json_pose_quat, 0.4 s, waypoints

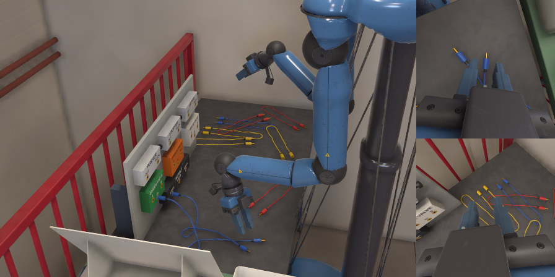R 429 -401 333, 66 -35 -67, -47 -88 0, 28. L 272 246 95, -34 21 -92, 53 85 0, 28. Base. Camera 32 1381 1157, 25 -81 -53, -96 -28 -3
{"right": {"position": [0.429, -0.401, 0.333], "rotation": [0.097, 0.886, -0.223, 0.394], "gripper": 0.028}, "left": {"position": [0.272, 0.246, 0.095], "rotation": [0.196, -0.271, -0.941, -0.057], "gripper": 0.028}, "base": [0.000, 0.000, 0.000]}

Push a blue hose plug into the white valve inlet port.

{"left": {"position": [0.278, 0.249, 0.042], "rotation": [0.212, -0.228, -0.949, -0.050]}}
